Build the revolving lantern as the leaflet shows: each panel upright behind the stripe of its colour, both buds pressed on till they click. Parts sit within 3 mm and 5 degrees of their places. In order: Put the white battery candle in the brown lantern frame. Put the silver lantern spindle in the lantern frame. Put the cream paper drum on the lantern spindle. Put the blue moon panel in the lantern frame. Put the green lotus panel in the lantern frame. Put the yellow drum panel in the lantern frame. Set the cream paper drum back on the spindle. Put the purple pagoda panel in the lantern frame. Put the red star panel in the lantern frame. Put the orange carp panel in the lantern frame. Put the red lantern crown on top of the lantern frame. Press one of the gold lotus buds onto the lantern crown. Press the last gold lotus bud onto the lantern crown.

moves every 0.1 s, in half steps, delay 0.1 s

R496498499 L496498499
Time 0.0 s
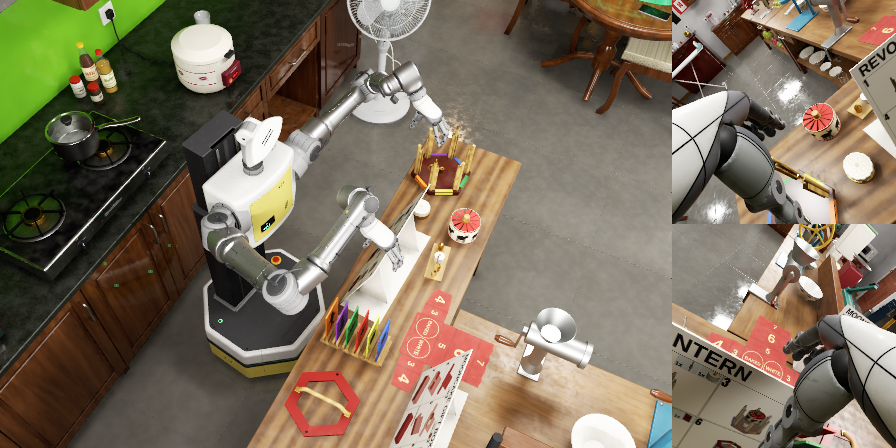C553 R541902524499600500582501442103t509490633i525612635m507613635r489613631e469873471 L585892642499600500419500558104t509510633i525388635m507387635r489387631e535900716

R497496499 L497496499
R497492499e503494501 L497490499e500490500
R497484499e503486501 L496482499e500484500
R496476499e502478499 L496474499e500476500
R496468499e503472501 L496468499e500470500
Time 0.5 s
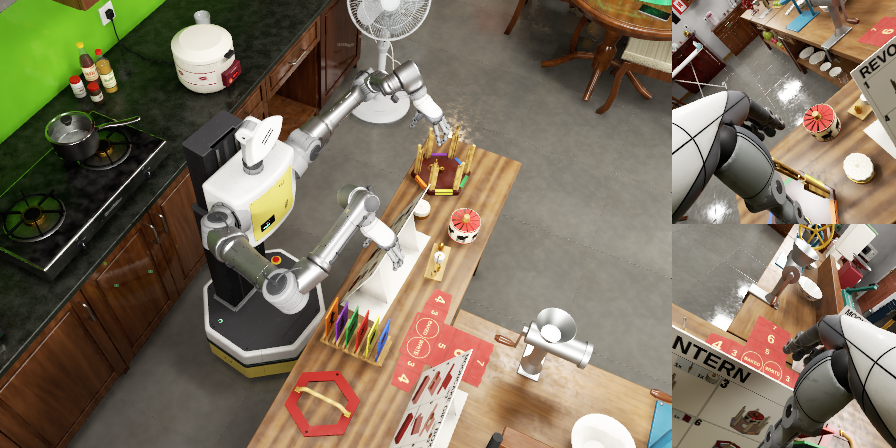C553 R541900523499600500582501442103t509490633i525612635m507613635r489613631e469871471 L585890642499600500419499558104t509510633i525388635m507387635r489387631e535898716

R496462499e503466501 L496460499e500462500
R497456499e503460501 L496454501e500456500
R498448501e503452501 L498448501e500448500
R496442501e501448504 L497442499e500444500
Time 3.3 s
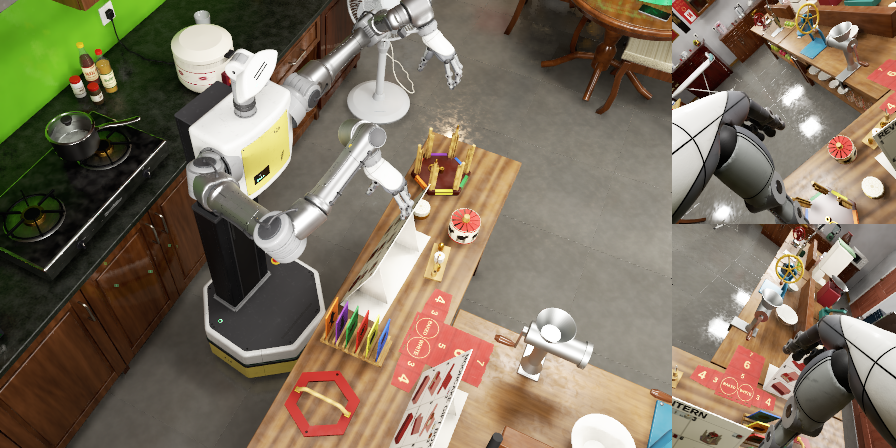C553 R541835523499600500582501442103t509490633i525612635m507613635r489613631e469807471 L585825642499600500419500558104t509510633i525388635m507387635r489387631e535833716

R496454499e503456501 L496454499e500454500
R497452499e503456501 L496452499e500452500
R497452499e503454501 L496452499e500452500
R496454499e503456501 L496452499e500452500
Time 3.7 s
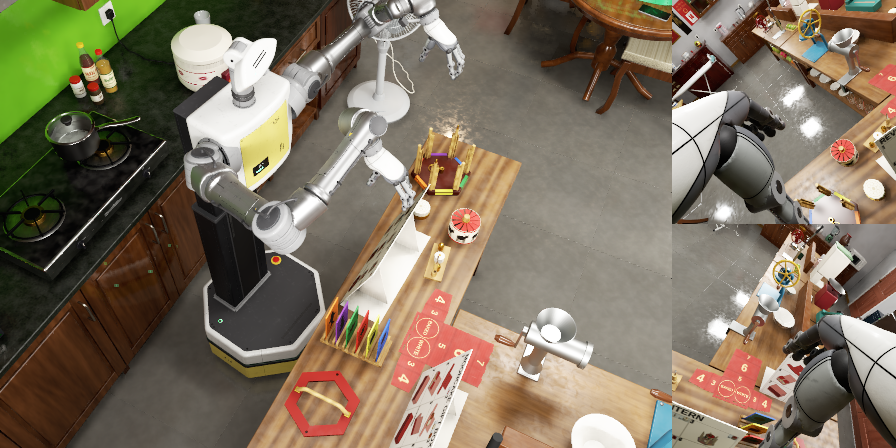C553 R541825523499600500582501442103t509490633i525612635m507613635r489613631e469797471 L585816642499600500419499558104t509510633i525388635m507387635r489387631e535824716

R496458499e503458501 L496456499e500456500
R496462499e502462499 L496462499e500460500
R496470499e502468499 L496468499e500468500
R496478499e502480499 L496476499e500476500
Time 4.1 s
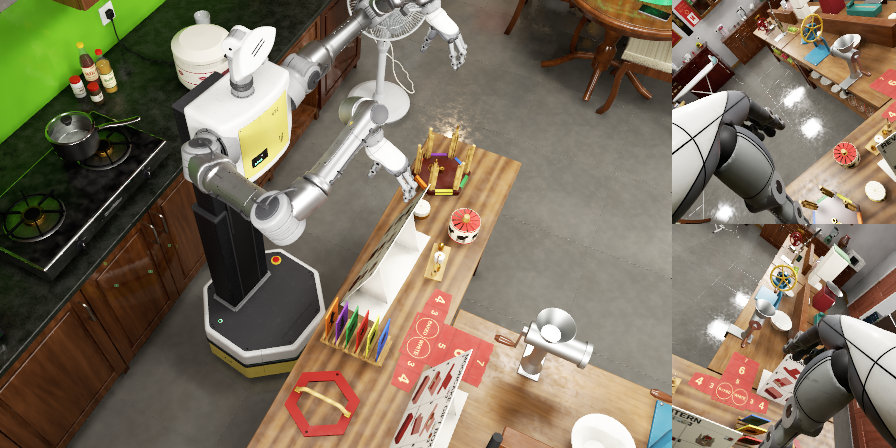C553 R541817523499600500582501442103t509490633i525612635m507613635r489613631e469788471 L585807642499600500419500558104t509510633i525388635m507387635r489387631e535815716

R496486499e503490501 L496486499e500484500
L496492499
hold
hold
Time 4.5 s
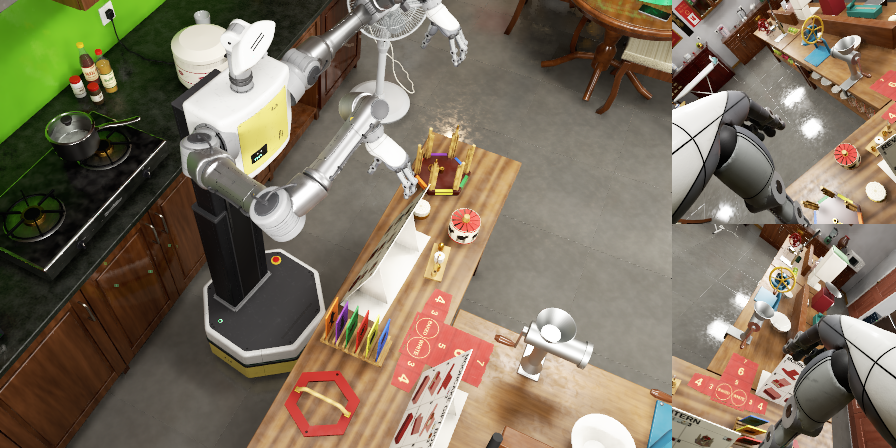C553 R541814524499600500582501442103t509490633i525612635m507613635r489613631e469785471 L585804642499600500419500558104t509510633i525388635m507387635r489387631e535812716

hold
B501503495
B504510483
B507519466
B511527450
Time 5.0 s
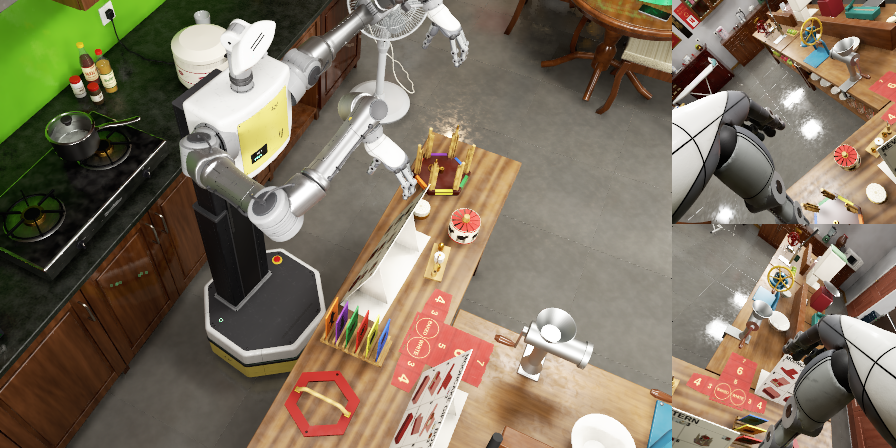C553 R540814522499600500581501441103t509490633i525612635m507613635r489613631e468785471 L586804640500600500420500560104t509510633i525388635m507387635r489387631e539812715

B514533439
B516538432
B516538431
R493496500 B515536434
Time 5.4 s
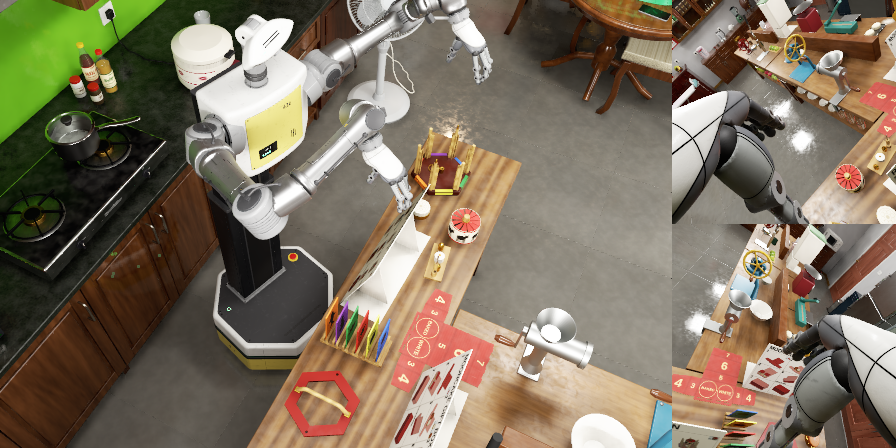C553 R539814512499600500570501428103t509490633i525612635m507613635r489613631e458785474 L603804620499600500431499572104t509510633i525388635m507387635r489387631e568812702

B513531443
B510524455
B506515472
B502506488
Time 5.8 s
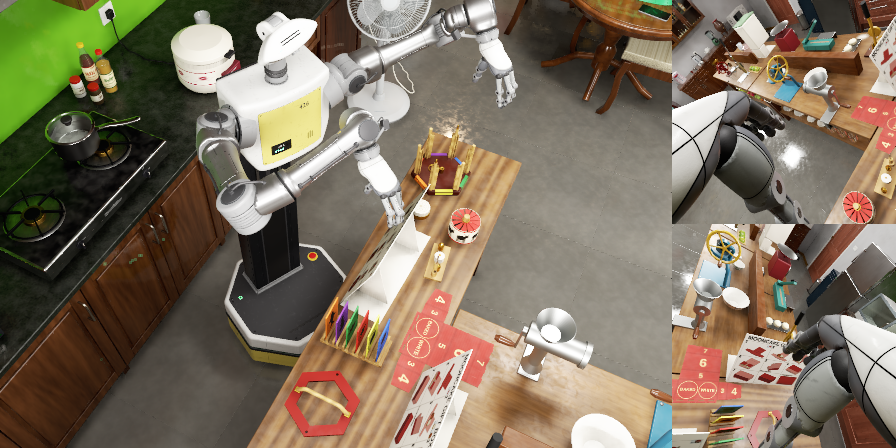C553 R534814501499600500557501418103t509490633i525612635m507613635r489613631e447785477 L616804597499600500444499583104t509510633i525388635m507387635r489387631e595812684

hold
hold
hold
hold
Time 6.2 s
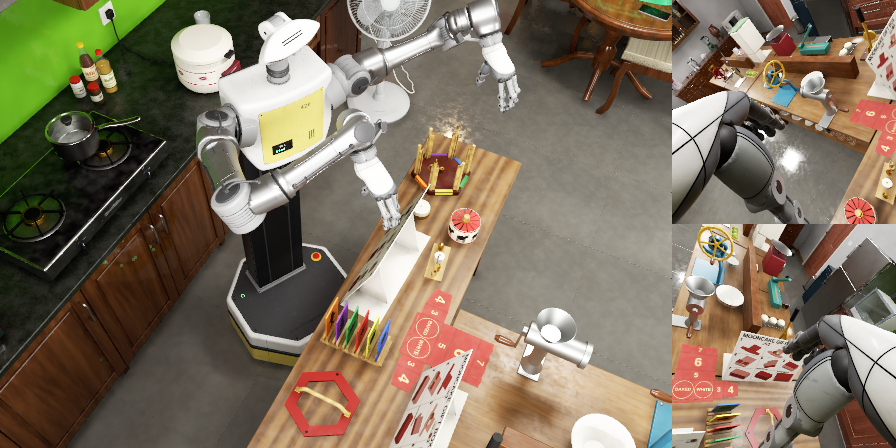C553 R532813500499600500555501416103t509490633i525612635m507613635r489613631e446785478 L616804595500600500445500584104t509510633i525388635m507387635r489387631e598812681

hold
hold
hold
hold
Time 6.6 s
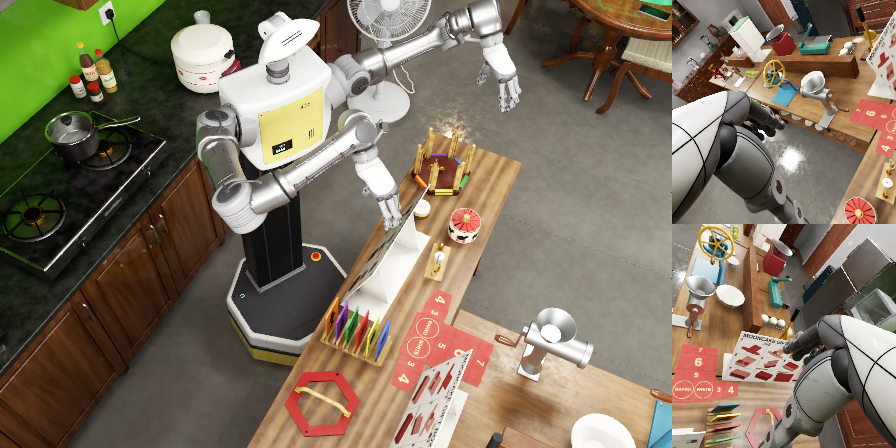C553 R533814500499600500555501417103t509490633i525612635m507613635r489613631e447785478 L617804594499600500445499584104t509510633i525388635m507387635r489387631e598812682

hold
hold
L497500500500502500500
L500508497503506500500
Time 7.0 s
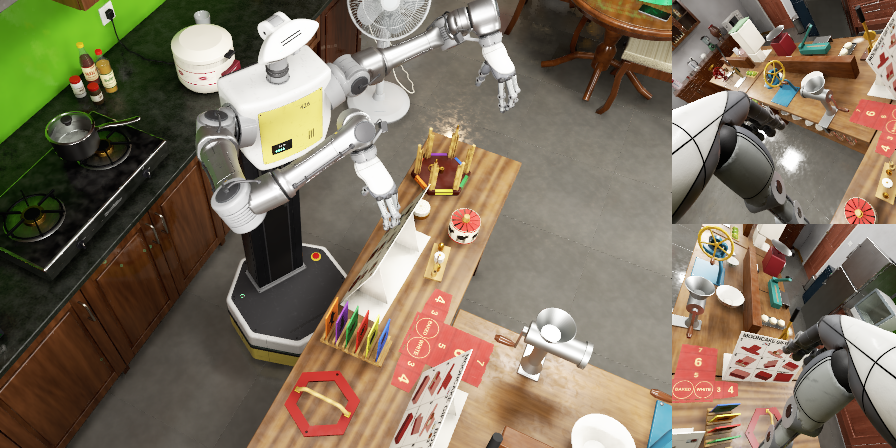C553 R533814500499600500555501417103t509490633i525612635m507613635r489613631e446785478 L616804595499600500445500584104t509510633i525388635m507387635r489387631e598812682

L500522494507514502500e505506493
L501536489511524501500e508510488
L501548483514534501500e511516482
L501562477517544504500e513516478
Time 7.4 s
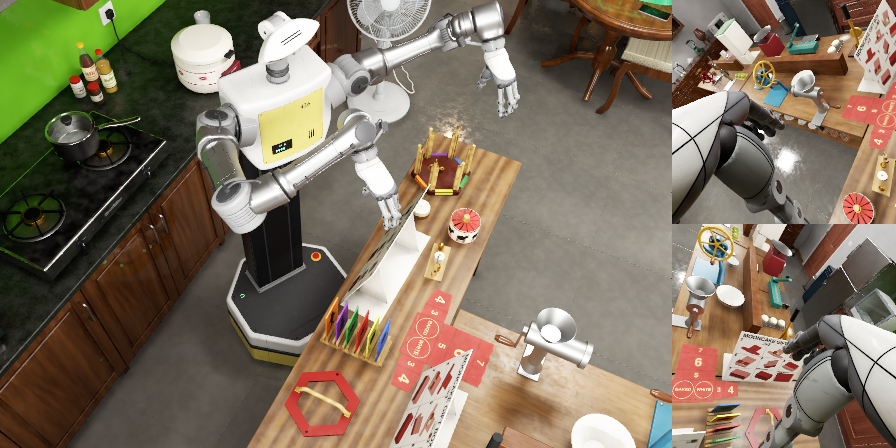C553 R533814500499600500555501417103t509490633i525612635m507613635r489613631e446785478 L617808593499600505454495589104t509510633i525388635m507387635r489387631e598813680

L502574472518554505500e516520470
L501582467517562504500e518522466
L497590463514570507500e520524462
L490594458509576508500e520524456
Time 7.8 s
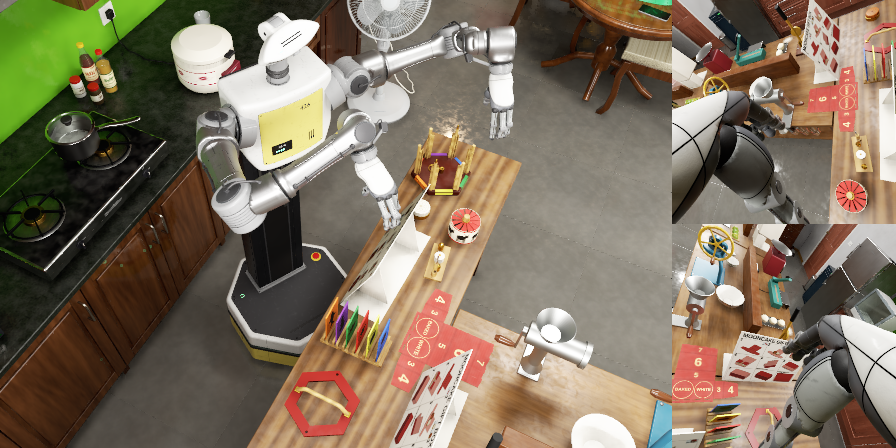C553 R533814500499600500555501417103t509490633i525612635m507613635r489613631e447785478 L618824588500598518490482598104t509510633i525388635m507387635r489387631e602817675

L482600455507580508500e520524450
L478598450502582509500e522524443
L474596449498580510500e521522442
L471596451495578512500e519520440
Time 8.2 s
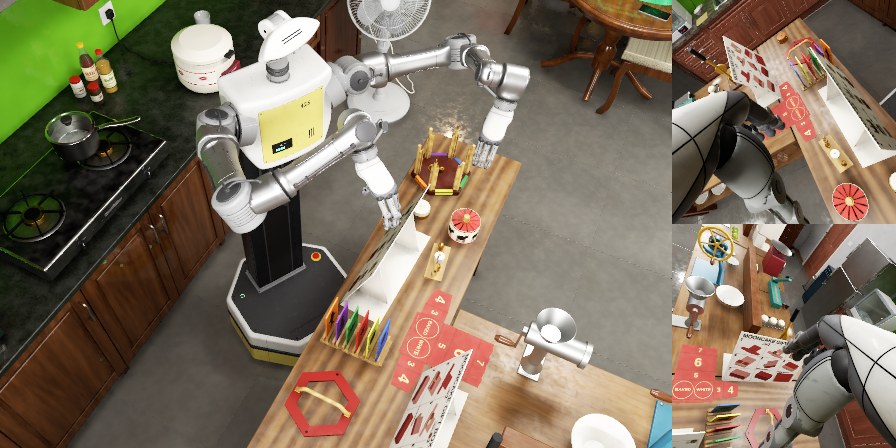C553 R533814500499600500555501416103t509490633i525612635m507613635r489613631e446784478 L616844578506597523545477586104t509510633i525388635m507387635r489387631e606821665

L468586454492576512500e516510443
L464584459488572513500e514514443
L463572464486564512500e512506447
L465566469486558512500e510504451
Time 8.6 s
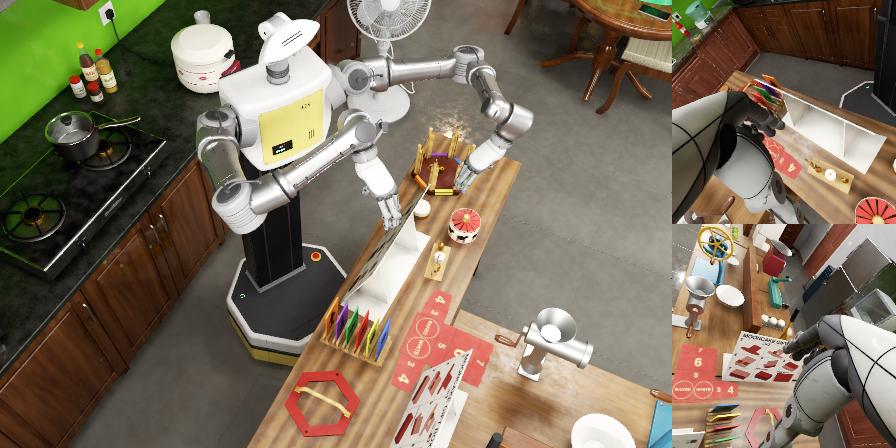C553 R533813500499600500555501416103t509490633i525612635m507613635r489613631e447784478 L611863568508599514586486550104t509510633i525388635m507387635r489387631e609824654

L470554475488550511500e509504452
L474542480489540509500e507500459
L477536486491530508500e505500466
L484524490492522507500e503500476
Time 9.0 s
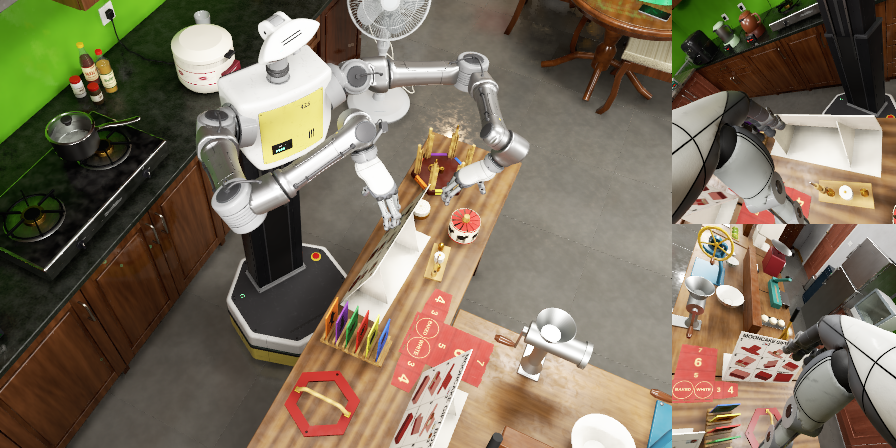C553 R533814500499600500555501416103t509490633i525612635m507613635r489613631e447784478 L604876562503600504599496516104t509510633i525388635m507387635r489387631e611824645

L489512496495512504500e503500482
hold
L496498501499502498500
hold
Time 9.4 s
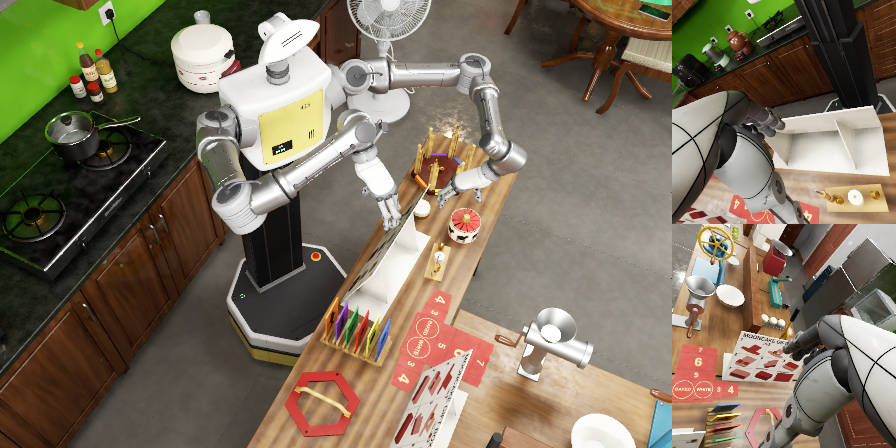C553 R533814500499600500555501417103t509490633i525612635m507613635r489613631e447785478 L603880560500600501600500505104t509510633i525388635m507387635r489387631e611823642

L497498500500500500500
L497498500
hold
Lr499517501
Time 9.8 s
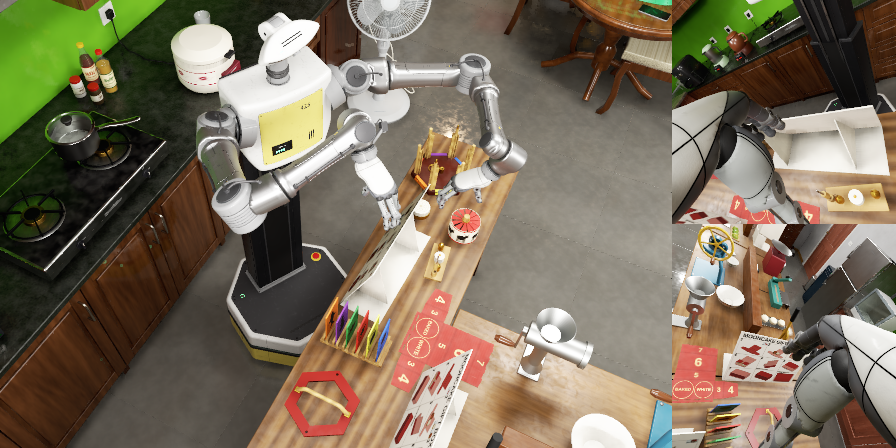C553 R533814500499600500555501417103t509490633i525612635m507613635r489613631e447785478 L603880560500600500600500505104t509510633i525388635m507387635r489387631e611823642

Lr499546491
Li501500500r500565460
Lr501547443
Lr502519455
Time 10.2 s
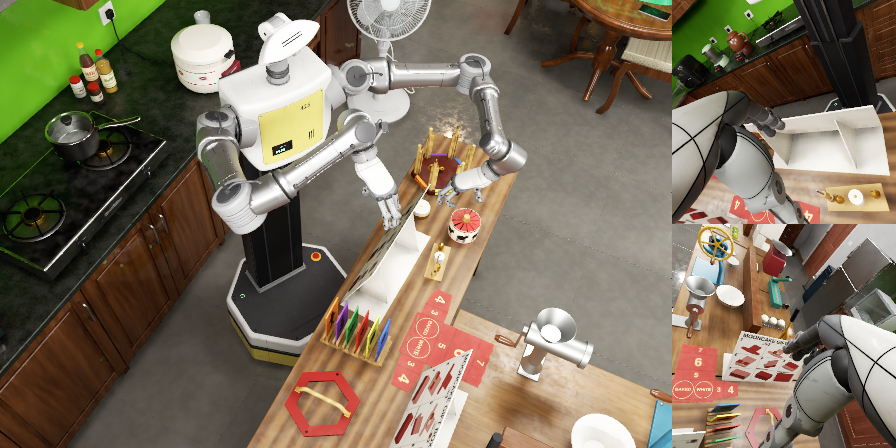C553 R533814500499600500555501417103t509490633i525612635m507613635r489613631e447785478 L603880560500600500600500505104t509510633i525388635m507387635r488438618e611823642

hold
Lr500500494
R494498500 L496500501t500497501i500502501m500501500
R477500489e475488496 L493526504t501494501i500505501m500505500
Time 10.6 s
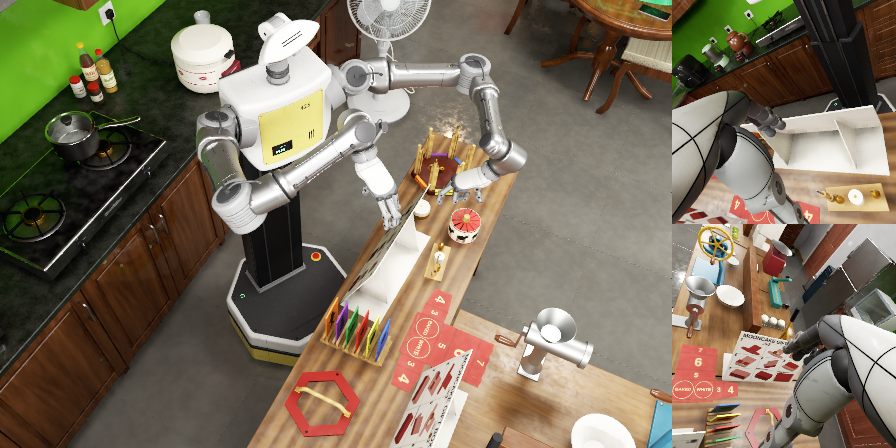C553 R533814500499600500555501417103t509490633i525612635m507613635r489613631e447785478 L603880560500600500600500505104t509510633i526388635m507387635r489457573e611823642

R452500473e443482489 L491560508t501491501i500508501m500508500
R428498457 L489590509t502490500i500508499m500510500
R413498446 L488606508t502491500i500503498m500510500
R407498443 L488612508t501491500i500502498m500510500
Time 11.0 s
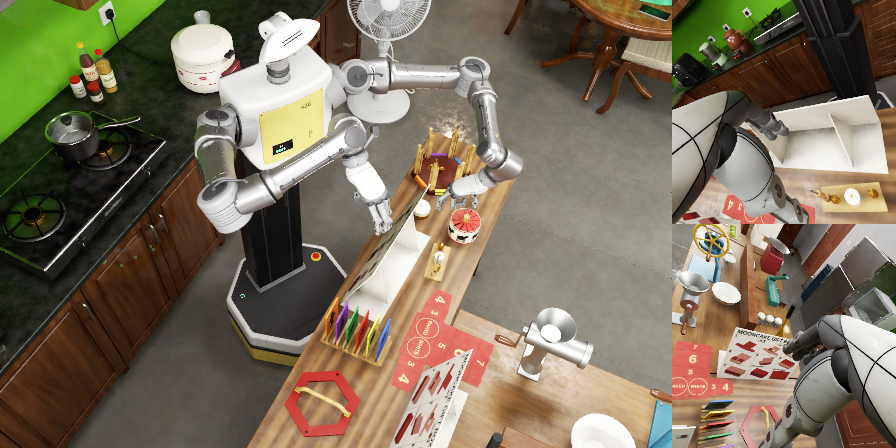C553 R525814495499600500555500417103t509490633i525612635m507613635r489613631e436783476 L602891561500600501600500505087t510500634i525398638m506396635r489457571e611828643

R410498446 L492612509t501491500i500503499m500510500
R410498446 L494614511t502490500i500507500m500511500
R407498446 L494614508t500498500i500510500m500505500e488558484
R406500444 L494612505t500498500i500510500m500504500
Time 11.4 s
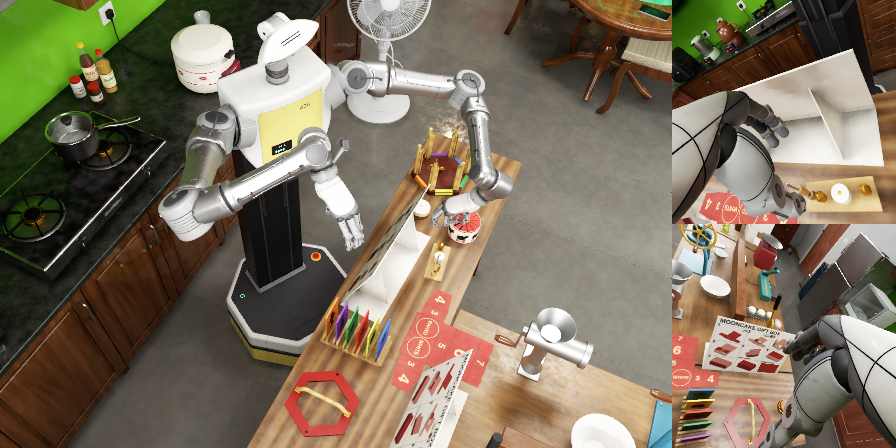C553 R507814483500600500555500417103t509490633i525612635m507613635r489613631e414786473 L601915563500600501600500505066t512489634i525404635m506409635r489457571e609841642

R405498443 L494610502t500498500i500504500
R407498443 L496610501t500499500
R409498444 L499610498t501488499i500505500m500507499r500499498
R410498443 L500598497t500499500i500502500m501500500r501500500
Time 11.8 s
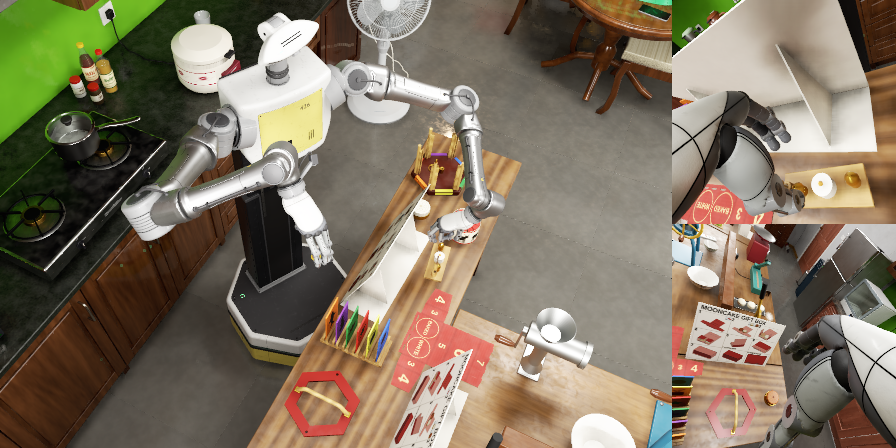C553 R488814471499600500555500417103t509490633i525612635m507613635r489613631e392789476 L600939563499600501600501505058t513486634i525412636m506413635r489457571e605854637

R412496442 L499582498
R413498443 L500548500r500500501
R411498445 L498518501m500499500
R411500447
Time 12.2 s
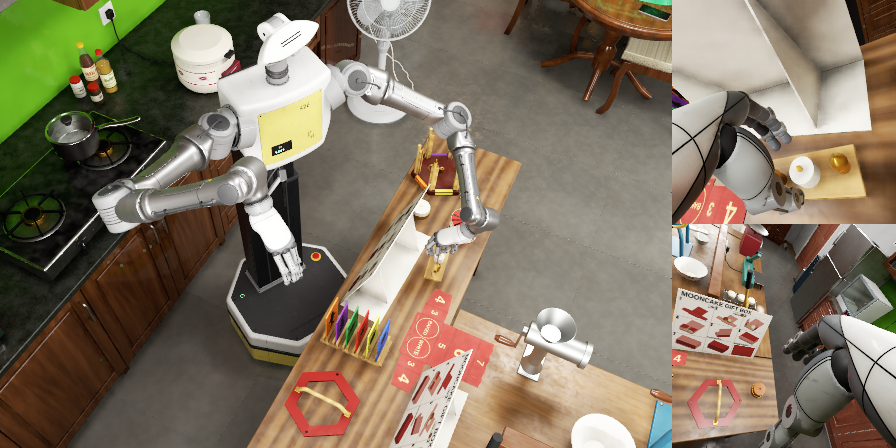C553 R470814459499600500555501417103t509490633i525612635m507613635r489613631e373791484 L600957563499600501600501505055t513485634i525414636m507413635r490457571e601864632

R415500452
R425500457
R436498460
R460498476
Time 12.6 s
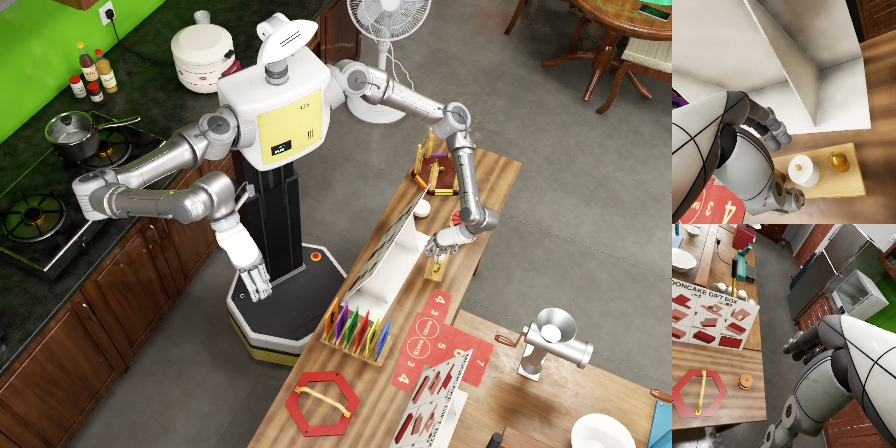C553 R453814448499600500555501417103t509490633i525612635m507613635r489613631e360791493 L600957563500600500600500505055t513485634i525414636m507413635r489456571e601864632

R484498490
hold
R501498504
hold
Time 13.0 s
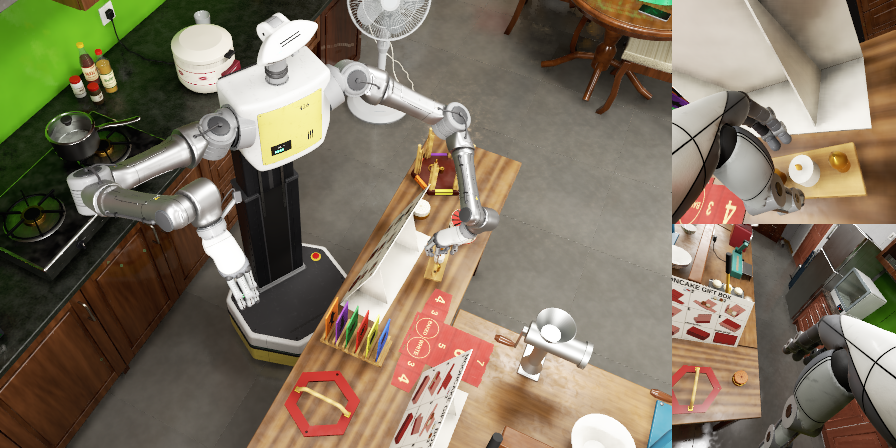C553 R447814444499600500555501417103t509490633i525612635m506613635r489613631e357791495 L600957563500600500600500505055t513485634i525414636m507413635r489456571e601864632

hold
R497498505
R498496507 L498496504
hold
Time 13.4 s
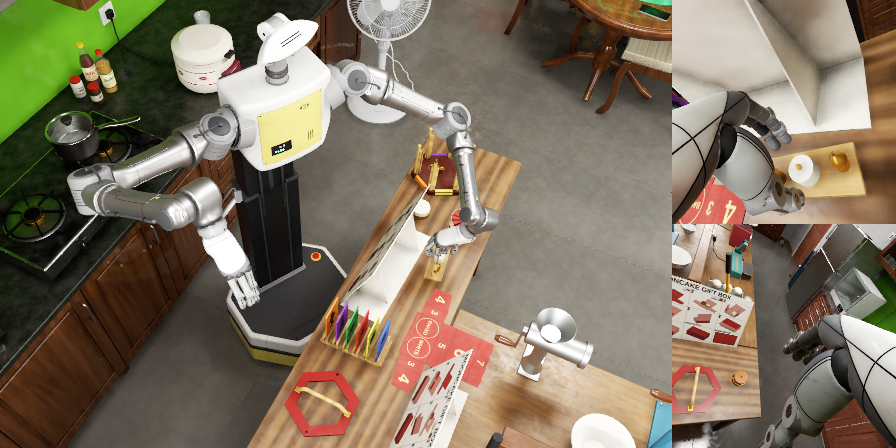C553 R447814444499600500555501417103t509490633i525612635m506613635r489613631e357791495 L600957563500600500600500505055t513485634i525414636m507413635r489456571e601864632

hold
hold
hold
L496518501e494508484
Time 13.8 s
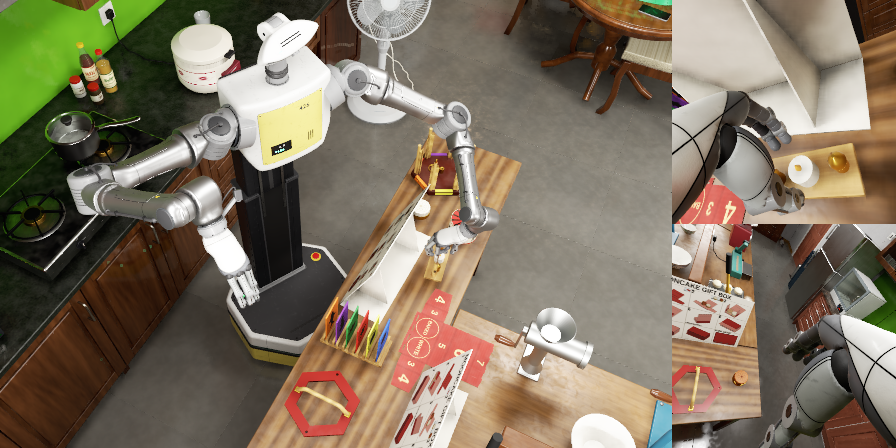C553 R448813445499600500555501417103t509490633i525612635m506613635r489613631e357791495 L600957563500600500600500505055t513485634i525414636m507413635r489456571e601864632

L491538502e487518479
L493542504
L497534503
L498518501
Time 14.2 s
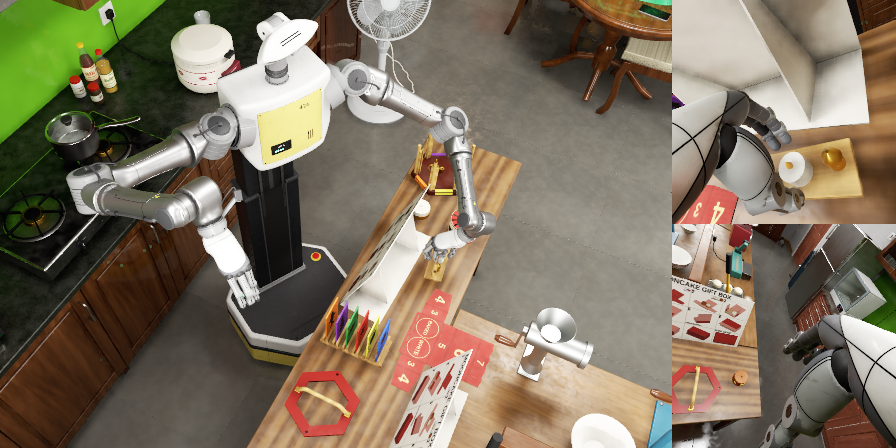C553 R448814445499600500555501417103t509490633i525612635m506613635r489613631e357790495 L599964563500600501600500505055t513485634i525414636m507413635r489456571e599867630

L498506501
hold
hold
Lt501496500i500504500m500503500
Lt501495500i500505500m500505500
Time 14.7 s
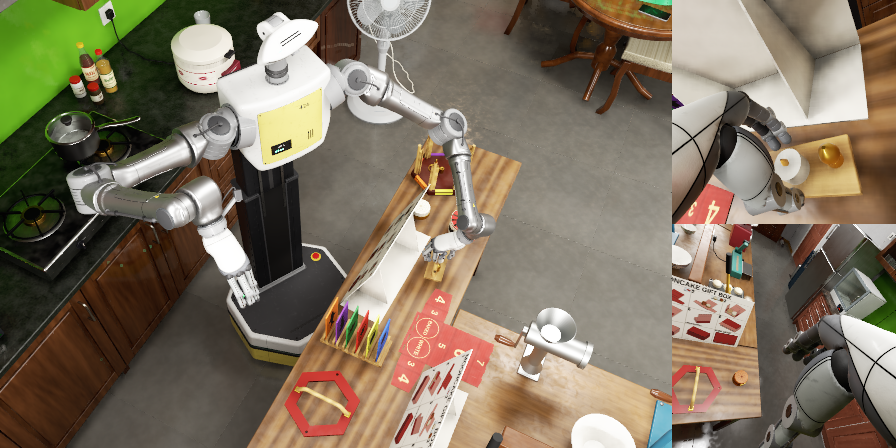C553 R447813445499600500555501417103t509490633i525612635m507613635r489613631e357790495 L599965563500600500600500505055t513485634i525414636m507413635r489456571e598868629

Lt501495500i500505500m500505500
Lt501495500i500506500m500505500
Lt501496500i500506500m500505500
Lt501496500i500506500m500505500
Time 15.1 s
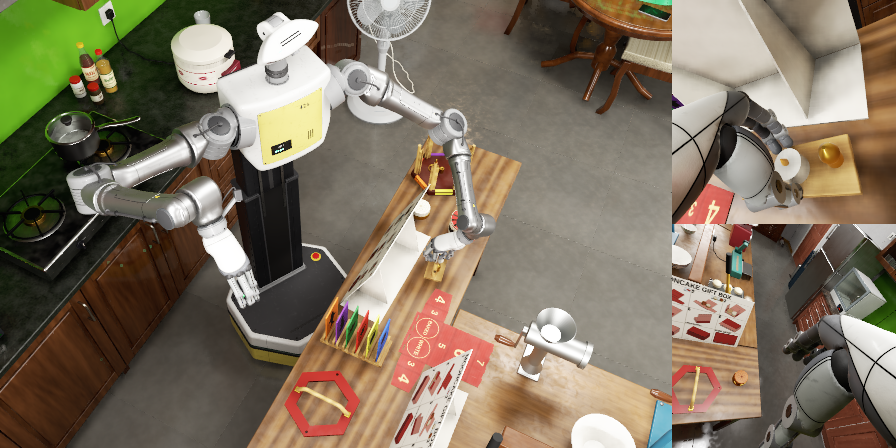C553 R448813445499600500555501417103t509490633i525612635m507613635r489613631e357790495 L599965563500600500600500505042t514479634i525421636m507420635r489456571e598868629

Lt501496500i500506500m500505500
Lt501496500i500506500m500505500
Lt501495500i500506500m500505500
Lt500500499i500501500m500505500
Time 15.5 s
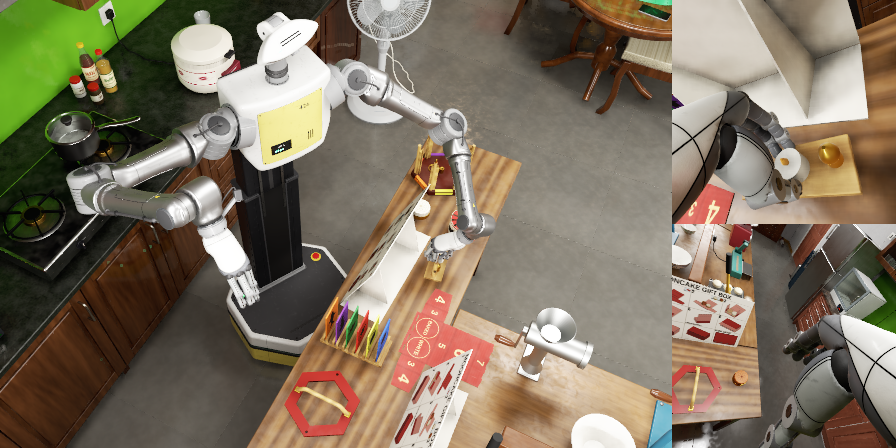C553 R447813445499600500555501417103t509490633i525612635m506613635r489613631e357790495 L599965563500600500600500505032t514475635i526428636m507426635r489456571e598868629

L500486503i500500499m500505500
L498464501t500497500i500504499m499500500
L499436496500496500500t501489499i499507499m500501499r500500499
L498414491500488500500t502483497i499509498m500504498r500500497
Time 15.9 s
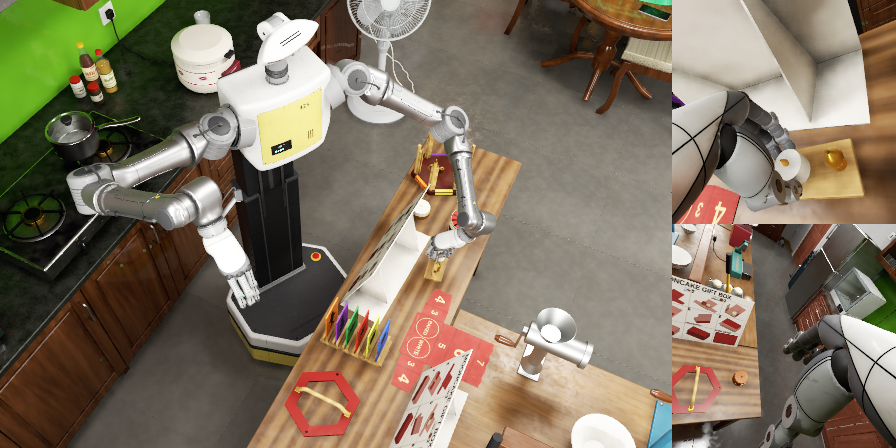C553 R448814445499600500555501417103t509490633i525612635m506613635r489613631e357790495 L599961563500600500600500505031t514476634i526429636m507429636r489456571e599867630

L497398484498480501500t502481495i498510497m500507497r500500497
L494388478498474501500t502481495i498511497m499508497r500500497e527442527
L495386473500470500500t501482495i498512497r500500497e525440523
L496390471501468502500t501482496r500500497e520444520
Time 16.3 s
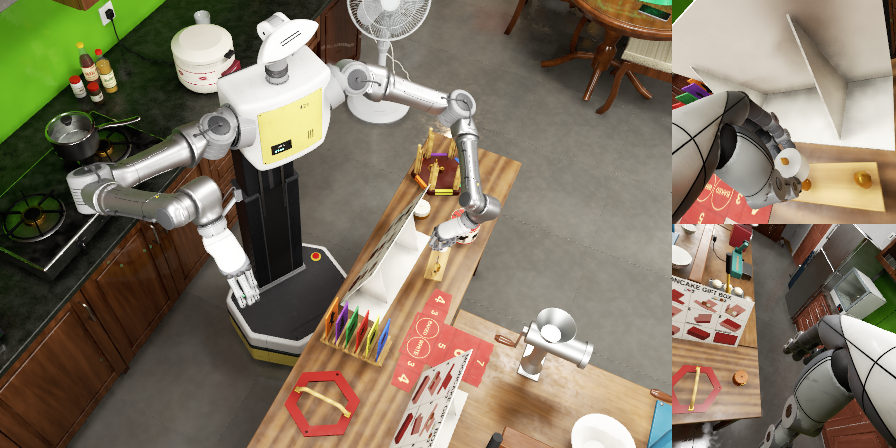C553 R448813445499600500555501417103t509490633i525612635m506613635r489613631e357790495 L598939559501600500598499520028t515473634i526429636m506430635r489456568e604856637

L498390470500466503500t501482496r500500497e516448518
L498386470500466503500t501482496r500499497e515446517
L498390473498468501500t501482496r500499497e512446514
Re505506493 L499388472498468501500t501481496m500506498r500499497
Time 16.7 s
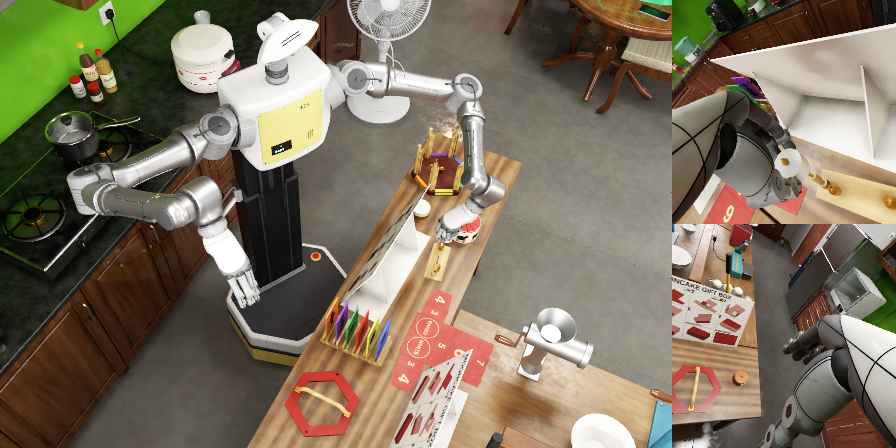C553 R448814445499600500555501417103t509490633i525612635m507613635r489613631e357790495 L598916552501600501590499543028t515474634i526429636m506430635r489456563e608844642

R497498503 L498392470498468501500t501481496r500499498
L496404471498470501500t501481495
L496428480498478501500t501482495r500498499
L498464491t501482495
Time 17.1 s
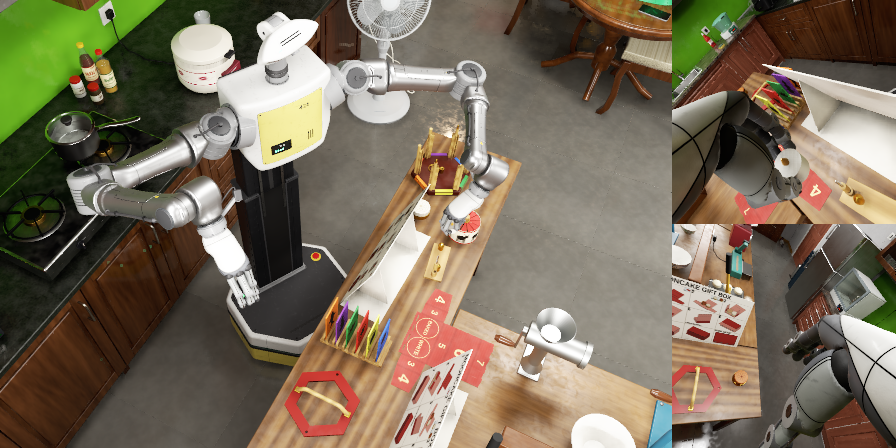C553 R447813445499600500555501417103t509490633i525612635m507613635r489613631e357791495 L598895546501600500579499562028t515474635i526429636m506430635r489454561e610833645

Lt501482495
L500500503t501482495
Lt501482495
L497500503500500500500t501482495
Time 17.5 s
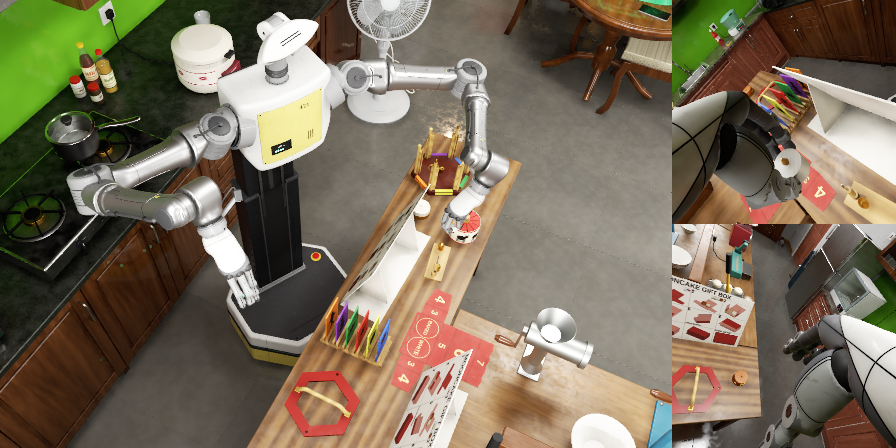C553 R447813445499600500555501417103t509490633i525612635m507613635r489613631e357791495 L598893545500600500577500563028t515474634i526429636m506430635r489453560e610831645

Lt500482496
L498498501t500482496 B499501506
Lt500482496 B497502517
Lt500482496 B495503531
Lt500482495 B494505542
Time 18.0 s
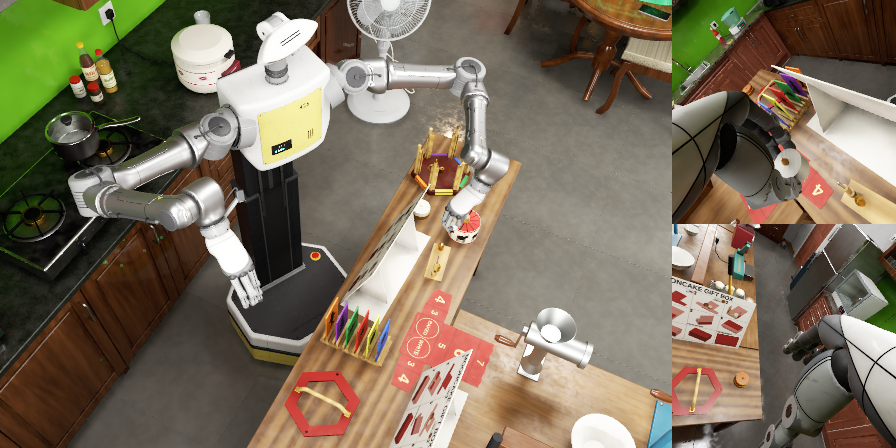C553 R451814445499600500557501418103t509490633i525612635m506613635r489613631e359791494 L599893548500600500576500565028t515474634i526429636m506430635r489453560e610831649

Lt500482495 B492506553
Lt500482495 B490507563
Lt500482496 B488507571
Lt500482496 B488508575
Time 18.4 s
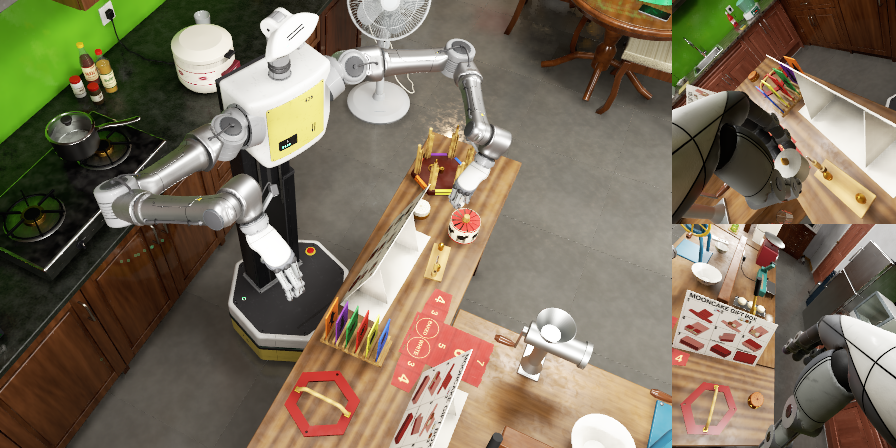C553 R476814450499600500568501427103t509490633i525612635m506613635r489613631e378791485 L607893574500600500566500575028t515474634i526429636m506430635r489453560e603831675

Lt500482496 B487508579
Lt500482496 B487508580
Lt500482495i498512496 B487508580
Lt500482495 B488508576
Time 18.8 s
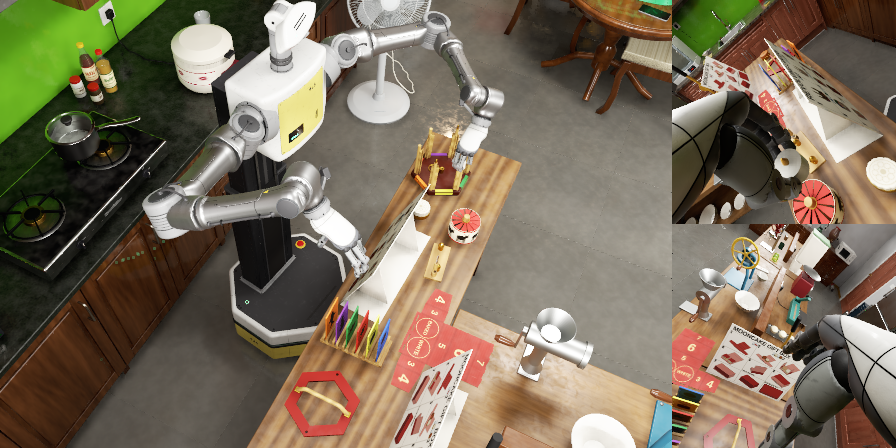C553 R512813466499600500583501444103t509490633i525612635m507613635r489613631e409791478 L612893616500600500547500588028t515474634i526429636m506430635r489453560e586831713

Lt500482496 B489508571
Lt500482496 B490507562
Lt500482496 B492506553
Lt499481495 B494504542
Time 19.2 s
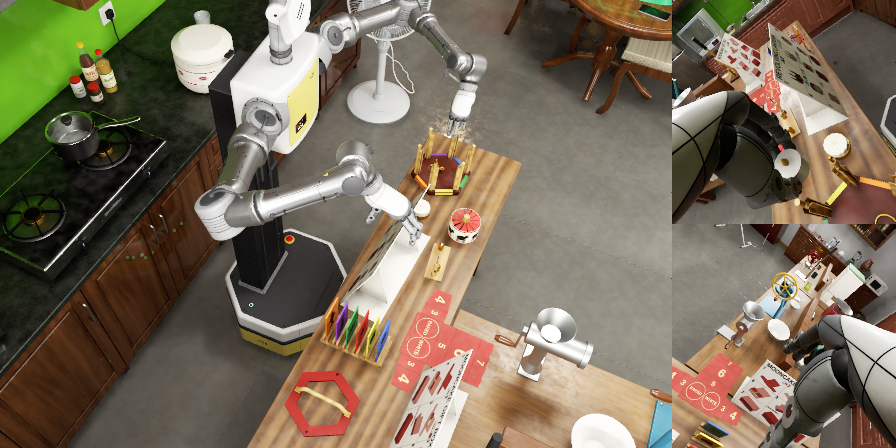C553 R542813487499600500593501462103t509490633i525612635m507613635r489613631e438791477 L609893654500600500528500596028t514474634i526430636m506430635r489453560e563831744

Lt499481495 B495503530
L498498496502500500500t499481495m501505498 B497502517
Lt499481495
Lt499482495
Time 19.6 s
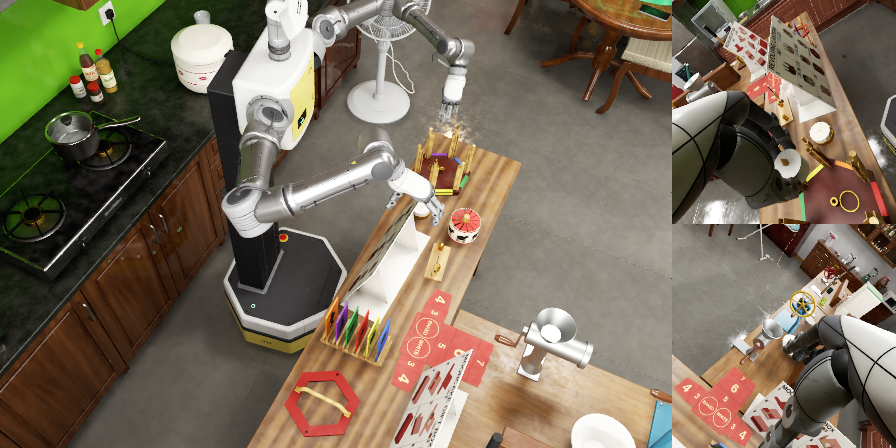C553 R553813498499600499596501471103t509490633i525612635m507613635r489613631e452791478 L605893671500600500519500598028t514474634i526430636m507430635r489453560e551831755

Lt499482495
Lt499482496
Lt499482496
Lt499482496
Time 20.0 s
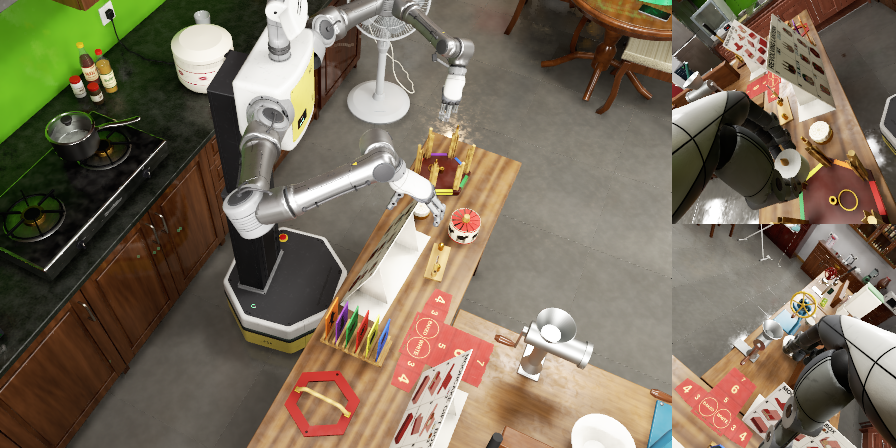C553 R554814497499600500596501471103t509490633i525612635m507613635r489613631e452791478 L605893671500600501519499598028t515474634i526430636m507430635r489453560e551831756

Lt499481495
Lt499481495
Lt499481495
Lt499482495
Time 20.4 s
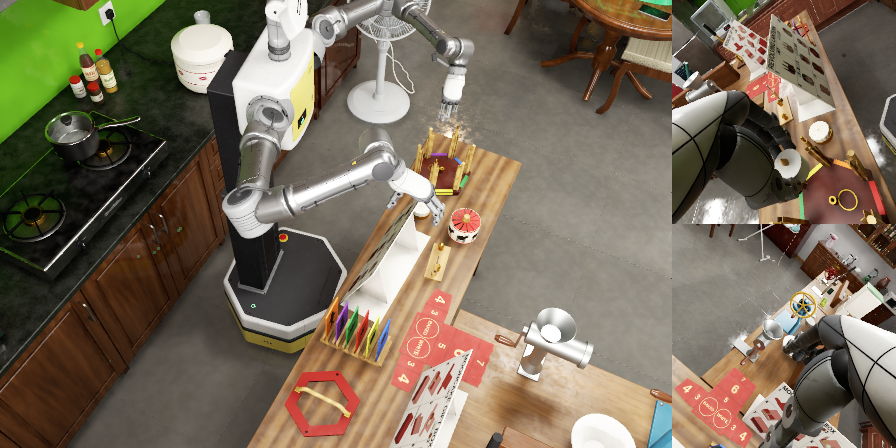C553 R553813498499600500596501471103t509490633i525612635m506613635r489613631e452791478 L605893671500600501519499598028t515474634i526430636m507430635r489453560e551831756

L498502500t499482495
L500526500500496502500t499482495
L502556500498492504500t499482496
L504584500498490504500t499482496
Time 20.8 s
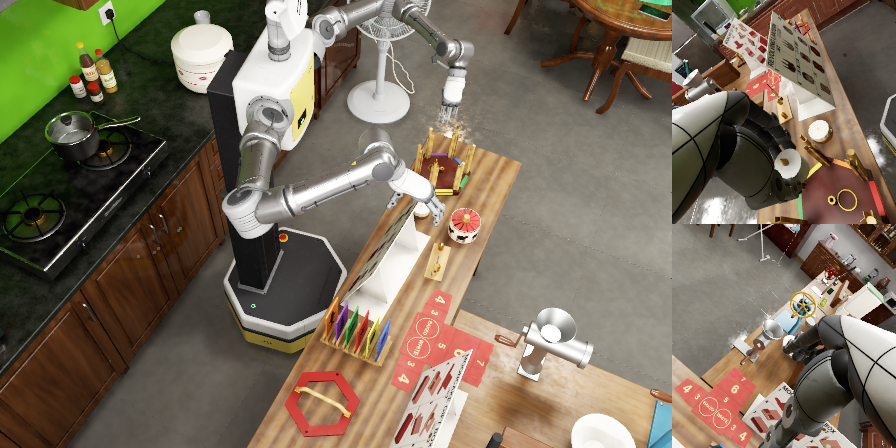C553 R553813497499600500596501471103t509490633i525612635m507613635r489613631e452791478 L605897670499600501517500598028t515474634i526430636m507430635r489453560e551832755

L504596500498490504500t499482496
L500604500498492502500t499481496
L498606500t499481495
L496608498500498498500t499481495e501558474
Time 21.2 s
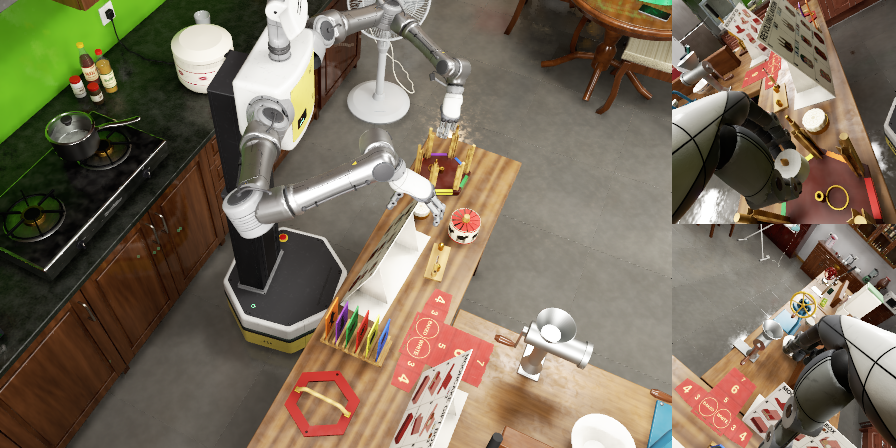C553 R554813497499600500596501471103t509490633i525612635m506613635r489613631e452791478 L606917670495600499511502599028t514474634i526430636m507430635r489453560e551843752

L496606498t499482495e503556470
L500596500t499482495
L500586500t499482495
L500568500t499482496
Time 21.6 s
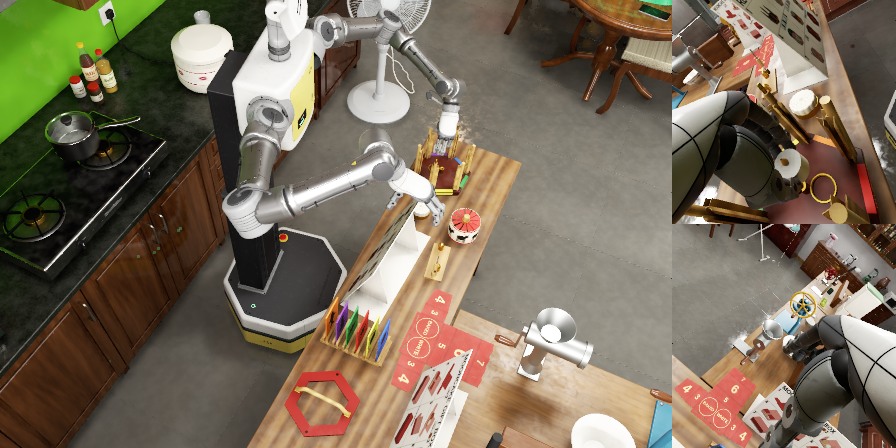C553 R553813497499600500596501471103t509490633i525612635m507613635r489613631e452791478 L606939670495600499511502599028t515474634i526430636m507430635r489453560e551855747

L498550500t499482496
L498528500t499482496
Lt499482495
Lt499482495
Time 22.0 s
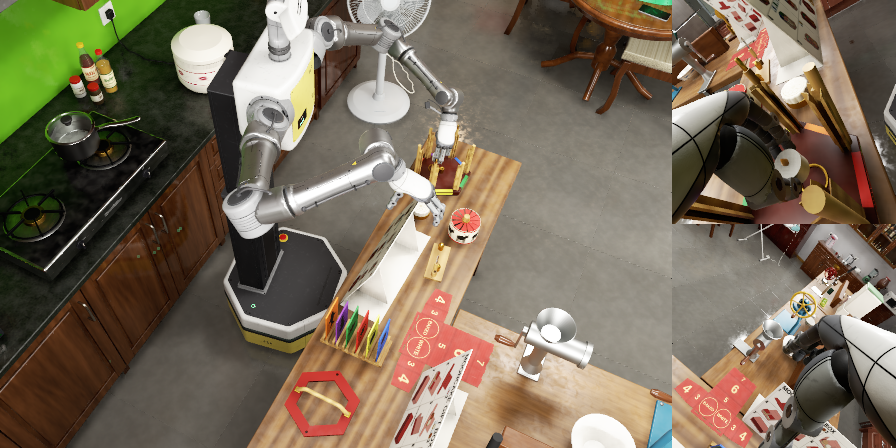C553 R554813497499600500596501471103t509490633i525612635m506613635r489613631e452791478 L606948670496600499511502599028t514474634i526430636m507430635r489453560e550862743

Lt499482496
L498500502t499482496
L496514502t499482496
L494530500t499482496
L494538500t499482496
